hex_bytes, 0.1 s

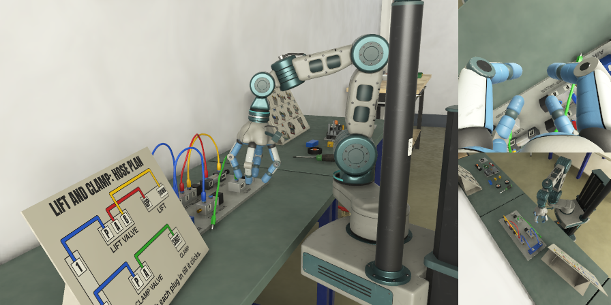R 55 389 1191, -13 99 -3, -95 -11 28, 56, tips 0 -38 157, 38 0 157, 0 38 158, -37 0 158. Base. Camera 521, -1 26 97, 100 3 0

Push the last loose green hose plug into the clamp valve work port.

8B687482C8287BA94DA5E800800800800800800800800800800800800800800800
